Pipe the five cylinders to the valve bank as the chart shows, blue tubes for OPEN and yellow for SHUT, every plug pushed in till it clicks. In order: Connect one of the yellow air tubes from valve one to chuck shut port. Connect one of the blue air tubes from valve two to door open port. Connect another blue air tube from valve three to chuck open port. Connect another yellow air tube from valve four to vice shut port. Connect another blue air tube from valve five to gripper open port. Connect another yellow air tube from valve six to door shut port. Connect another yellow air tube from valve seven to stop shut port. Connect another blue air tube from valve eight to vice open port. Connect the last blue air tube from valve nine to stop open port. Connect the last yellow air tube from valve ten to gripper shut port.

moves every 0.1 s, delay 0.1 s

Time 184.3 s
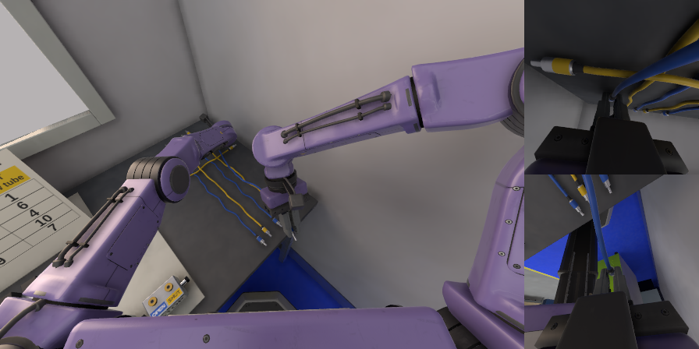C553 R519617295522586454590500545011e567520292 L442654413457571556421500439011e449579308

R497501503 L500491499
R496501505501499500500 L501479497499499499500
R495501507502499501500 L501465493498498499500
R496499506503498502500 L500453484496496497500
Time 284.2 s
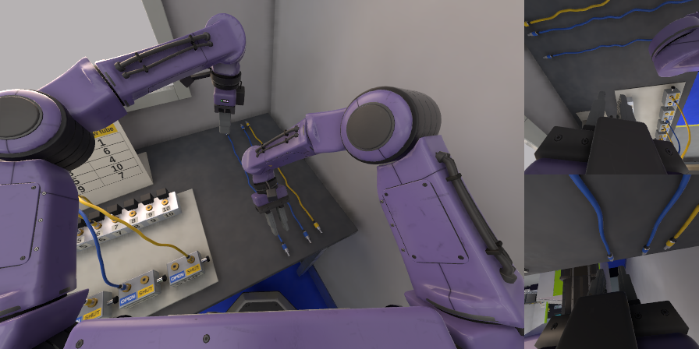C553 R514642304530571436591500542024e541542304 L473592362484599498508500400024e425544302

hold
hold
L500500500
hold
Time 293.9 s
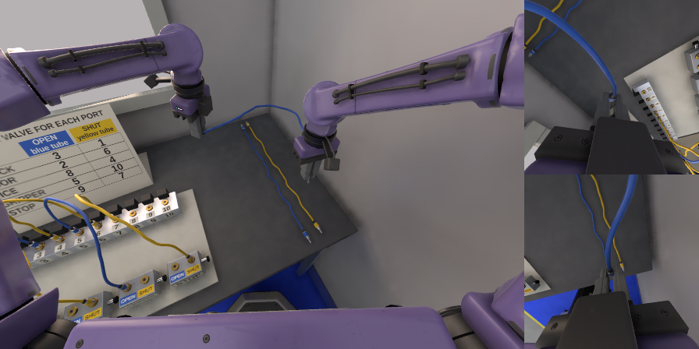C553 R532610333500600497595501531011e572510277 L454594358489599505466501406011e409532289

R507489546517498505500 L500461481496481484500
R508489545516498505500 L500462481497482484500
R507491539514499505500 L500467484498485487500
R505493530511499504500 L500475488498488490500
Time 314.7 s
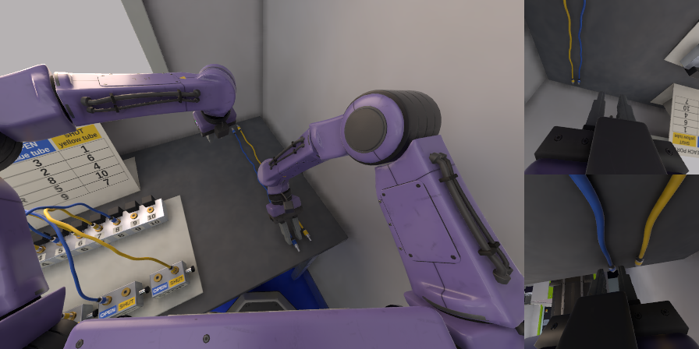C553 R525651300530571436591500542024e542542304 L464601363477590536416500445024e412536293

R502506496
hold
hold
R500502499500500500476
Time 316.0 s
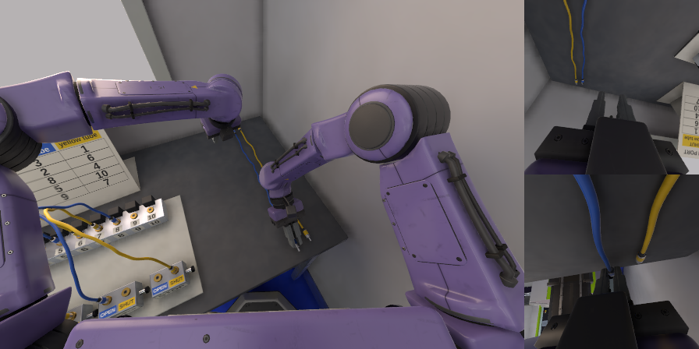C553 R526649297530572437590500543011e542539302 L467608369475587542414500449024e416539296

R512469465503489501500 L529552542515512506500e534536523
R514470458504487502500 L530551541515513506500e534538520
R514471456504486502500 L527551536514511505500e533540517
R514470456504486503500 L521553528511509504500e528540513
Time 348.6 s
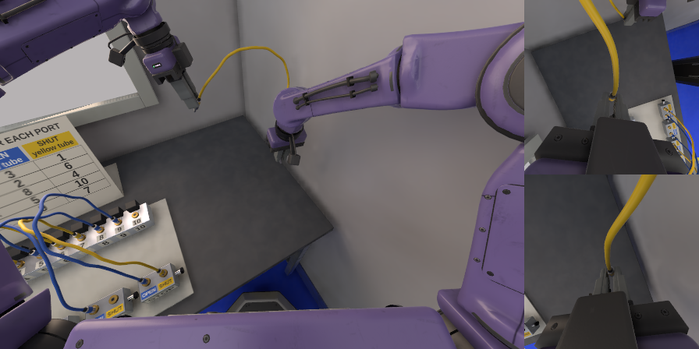C553 R514616356493597522596501529011e556515286 L458571360526596501502500400011e406531285

R500500500
hold
hold
hold
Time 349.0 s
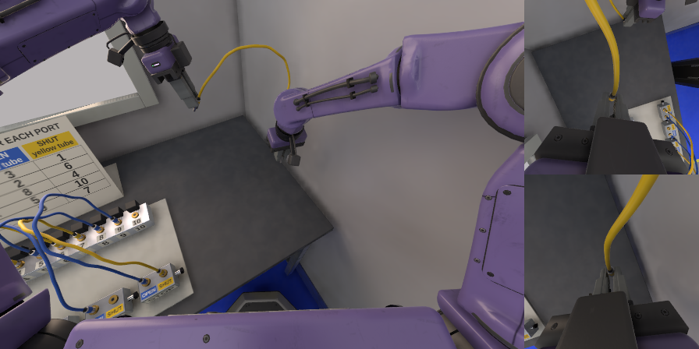C553 R514616356493597523596500529011e556515285 L458571360527596501503500400011e405531285

hold
B500500501
B499500507
B497500518
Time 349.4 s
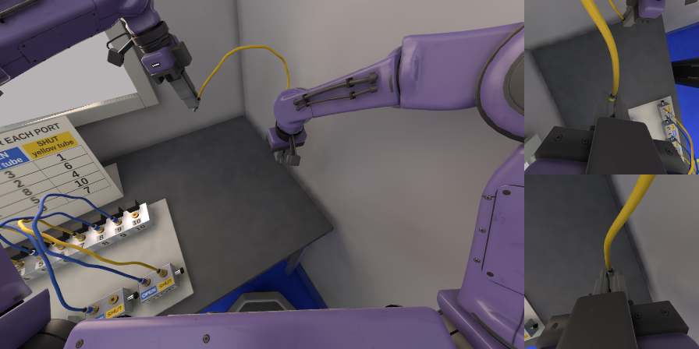C553 R514616356493597523596500529011e556515285 L458571360527596501502500400011e405531285

B496500531
R498499499 L498499498 B494500542
L497499498 B493500552
B491500561
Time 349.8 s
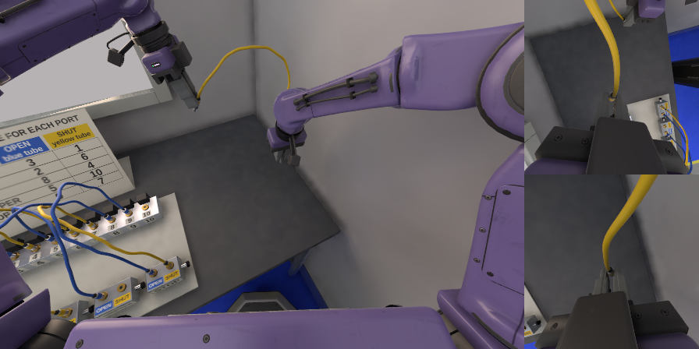C553 R513616356493597523596500529011e555515285 L457571360527596501502500400011e405531285

R499499499 B491499570
L499500499500499500500 B489499576
R499499499 B489499580
B488499582
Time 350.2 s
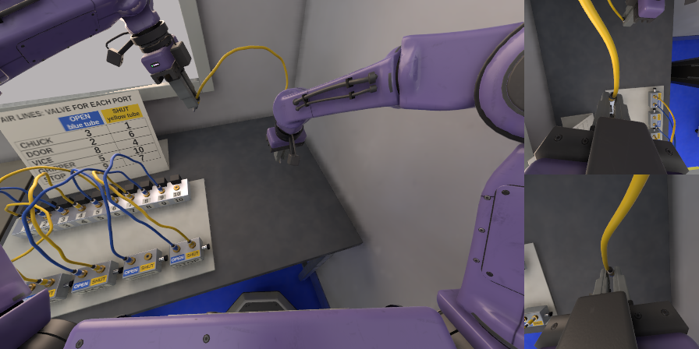C553 R513616356493597523596500529011e555515285 L457571359527596501503500400011e405531285

R499500499 B488499584
B488499583
B489499581
B489499577
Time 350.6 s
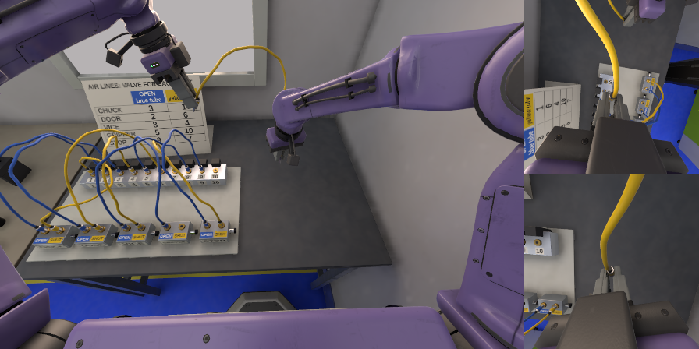C553 R513616356493597523596500529011e555515285 L457571359527596501503500400011e405531285

B490499571
R501499500 B491499563
B492499554
L502499500 B494500545
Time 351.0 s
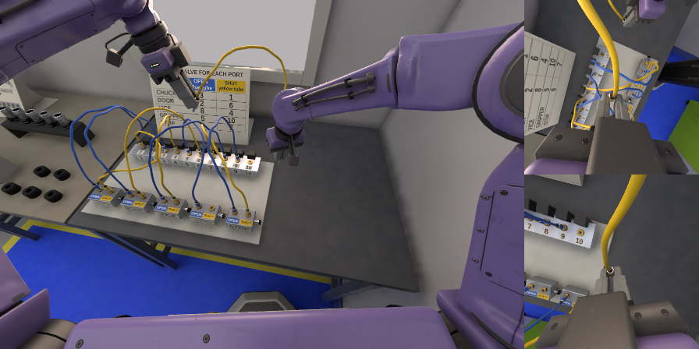C553 R513616356493597523596500529011e556515286 L457571360527596501503500400011e405531285

R502500500 B495500534
L502500501 B497500523
L502500501500501500500 B498500511
R503500500 L503500501 B493500503
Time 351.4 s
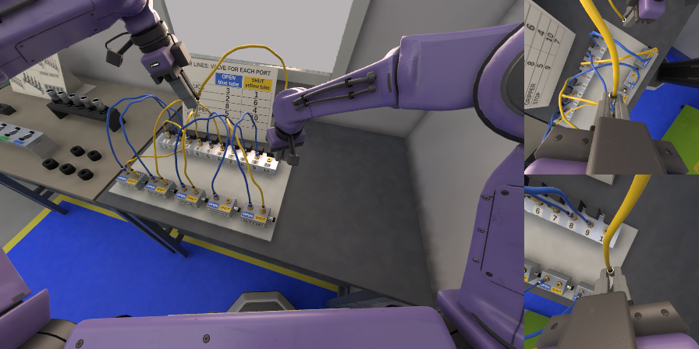C553 R513616356493597523596500529011e556515286 L457570360527596501503500400011e405531285

B479500499
R502499498 B463500499
B454500499
B456500500
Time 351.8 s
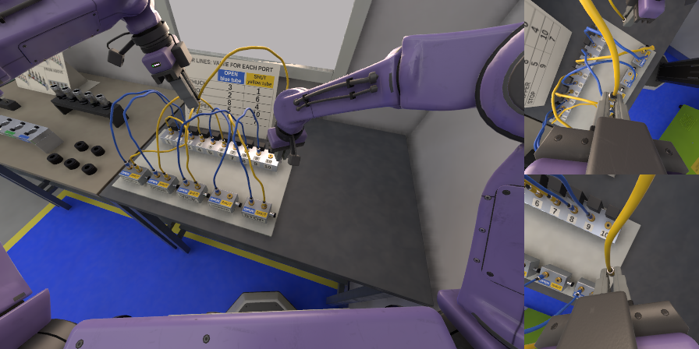C553 R514617355493597522596500529011e556515282 L458572359527596500502499400011e405531282

B466500500
B482500500
hold
hold
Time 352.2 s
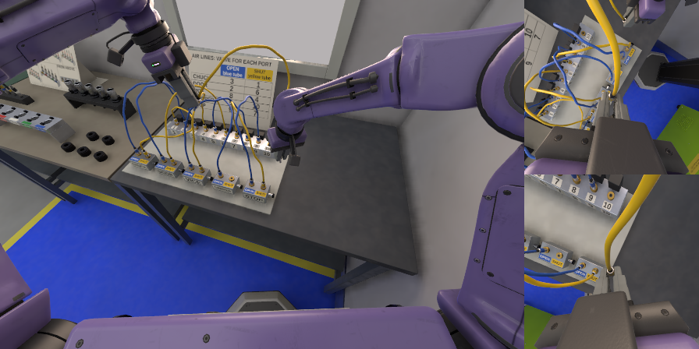C552 R514615357493597524596500529011e556515288 L458569360527596502503502400011e405531288

hold
hold
hold
hold
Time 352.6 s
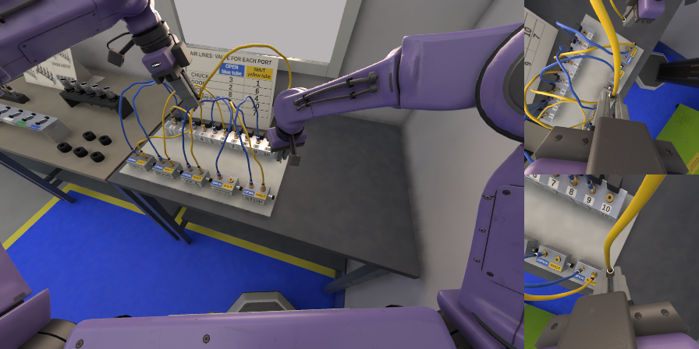C553 R514616356493597522596500529011e556515285 L458571360527596501503500400011e405531284

hold
hold
hold
hold
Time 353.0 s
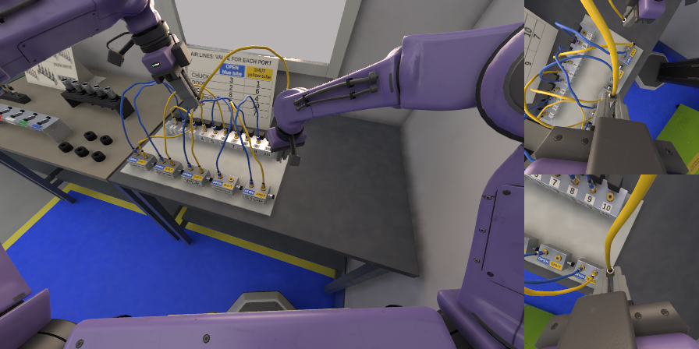C553 R514616356493597523596500529011e556515285 L458571360527596501503500400011e405531285

hold
hold
hold
hold
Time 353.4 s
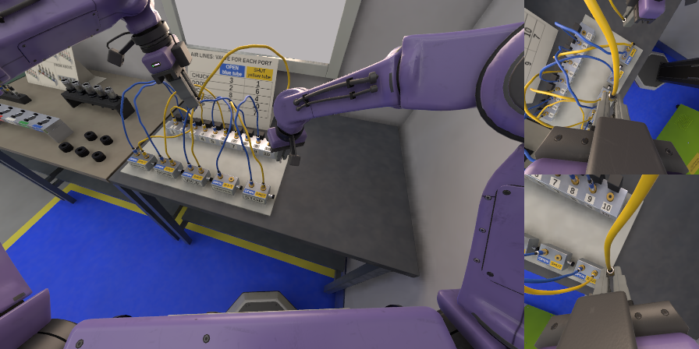C553 R514616356493597523596500529011e556515286 L458570360527596501503501400011e405531285

hold
hold
hold
hold
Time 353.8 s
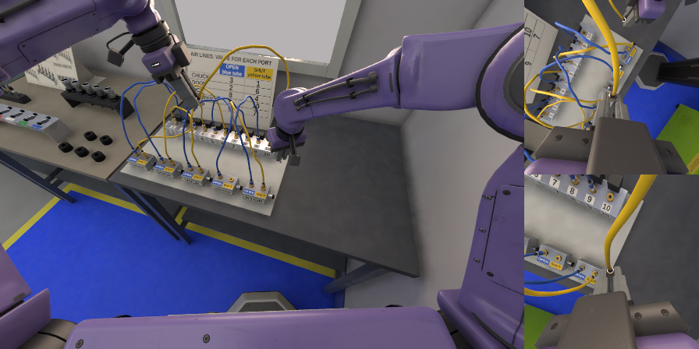C553 R514616356493597523596500529011e556515285 L458571360527596501503500400011e405531285

R500501507503498501500 L501508498500497497500
R500503515506495502500 L503518495500494494500
R500505527510491504500 L505533490501488490500
R499507536513488505500 L506543487502485487500
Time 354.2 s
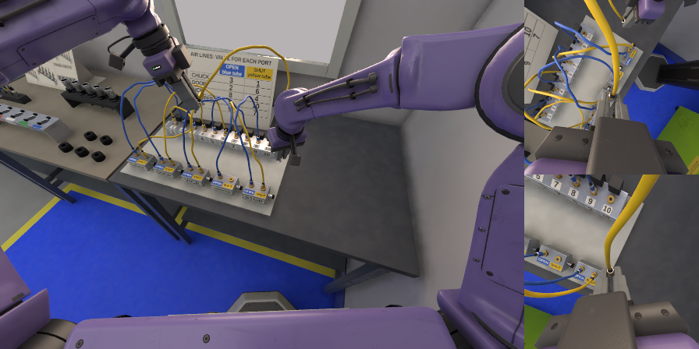C553 R514616357492596525595500531011e556516286 L458573359529596502505500400011e403531284

R500508541515486507500 L507550485502482485500
R501507544516485507500 L508552485503481483500
R501507543517485508500 L508552484504481483500e461529478
R501507542517486509500 L508552485505481484500
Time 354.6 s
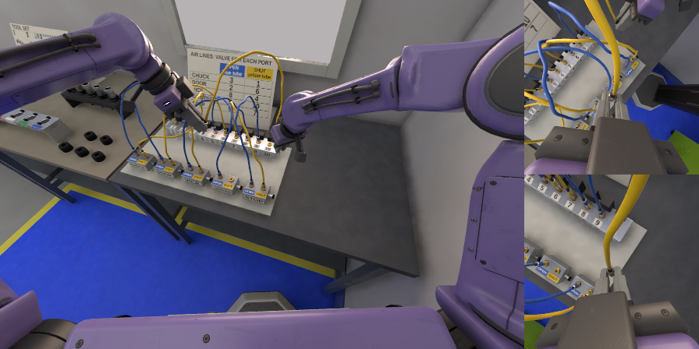C553 R514619370481591536590501544011e561520292 L460588355542590511524501403011e392537279

R499507539516487510500 L508553486506481484500
R498507537516487511500 L507554488507481484500
R497507536515488511500 L508554490508482485500
R496509535513489510500 L510552493507483487500
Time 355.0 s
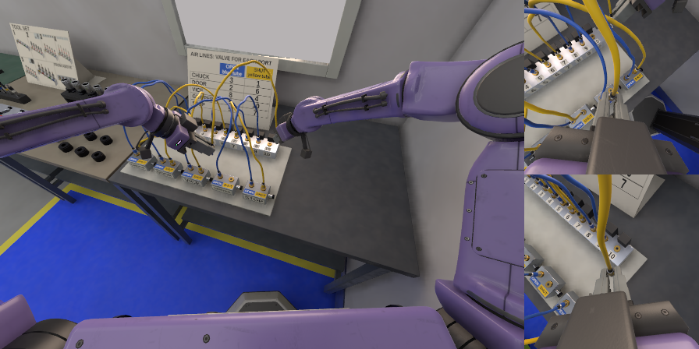C553 R513621383466581547582501558011e570529299 L463605351553580527544500410011e382546272

R493513532510493507500 L515549500505488491500e501510509
R489518529506496505500 L520545507503493494500e514503524
R487523523 L520541511502497497500e520502530
R487526518 L516537511e522500529
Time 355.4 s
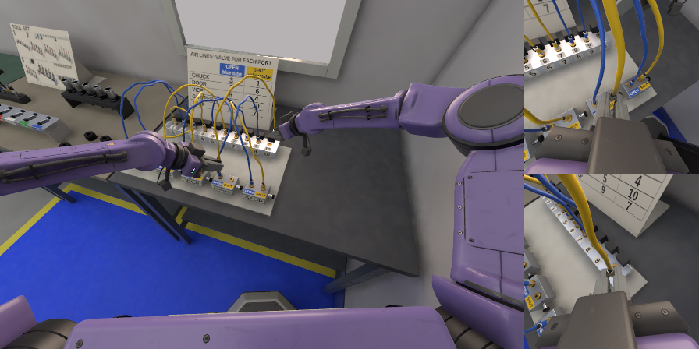C553 R511625393454572552575500566011e577542306 L467621350557572540557500418011e380550273

R491525511 L509531508e517502522
R495521505501500500500 L504524504e511503515
R498513501 L501515501e506502508
R499507499 Le503501504
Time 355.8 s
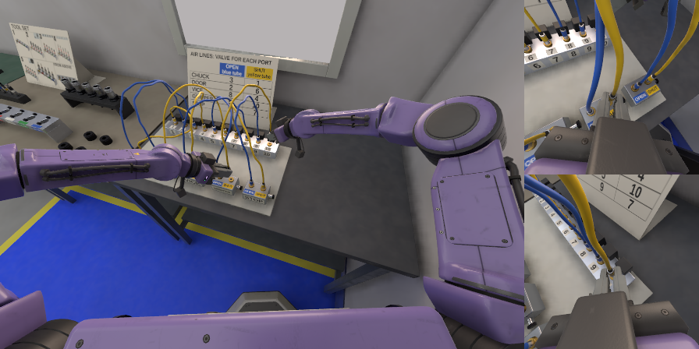C553 R507633398453571553575501566011e574551309 L471632353558570541558500419011e386550281

hold
hold
hold
hold
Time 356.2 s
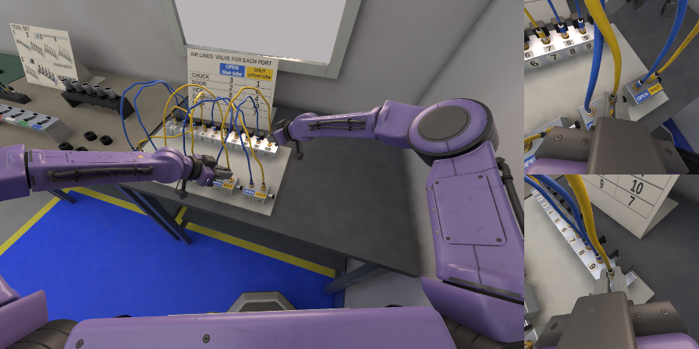C553 R507635398453570553575500566011e573552310 L471634353558570541558500419011e387551282

hold
hold
hold
R500503501 L500504500
R499507502 L499508500
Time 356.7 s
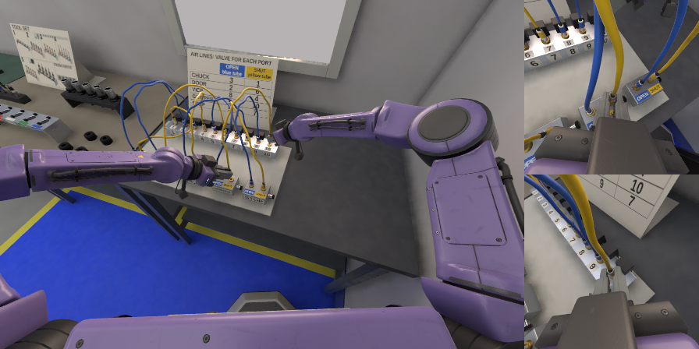C553 R507635398453570553575500566011e573552310 L471634353558570541558500419011e387551282

R499511502 L499512500
R499512502 L500513500
R500510501 L500511500
R501508500 L500509500
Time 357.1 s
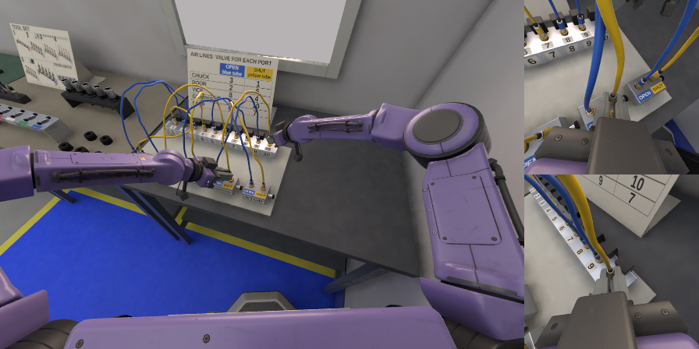C553 R507638398453570553575500566011e573554311 L471637353558570542558500419011e388552283

L500505500
hold
hold
hold
